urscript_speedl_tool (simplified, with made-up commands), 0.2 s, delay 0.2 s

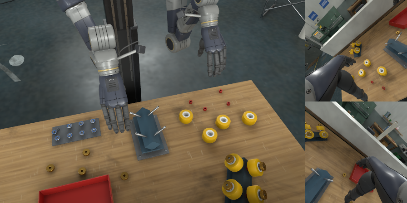R -98 599 463, 0 100 0, 26 0 -97, 96, tips 15 -12 123, 21 106 124, 4 106 125, -13 107 122, -28 104 102. L 200 600 702, 0 100 1, -25 0 97, 96, tips 15 12 123, 21 -106 124, 4 -106 125, -13 -107 122, -28 -104 102. Base. Camera 870, 0 76 65, 100 0 0

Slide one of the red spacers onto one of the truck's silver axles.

right: speedl(in_tool([0.013, -0.008, -0.005, -0.02, -0.01, 0.00]), a=5)
right: rq_move(0)
right: set_thumb([0.000, 0.000, 0.000])
right: set_index([0.000, 0.000, 0.000])
right: set_middle([0.000, 0.000, 0.000])
right: set_ring([0.000, 0.000, 0.000])
right: set_little([0.000, 0.000, 0.000])
left: speedl(in_tool([-0.013, 0.008, 0.003, 0.02, 0.01, 0.00]), a=5)
left: rq_move(0)
left: set_thumb([0.000, 0.000, 0.000])
left: set_index([0.000, 0.000, 0.000])
left: set_middle([0.000, 0.000, 0.000])
left: set_ring([0.000, 0.000, 0.000])
left: set_little([0.000, 0.000, 0.000])
set_base([-0.004, 0.004, 0.00])
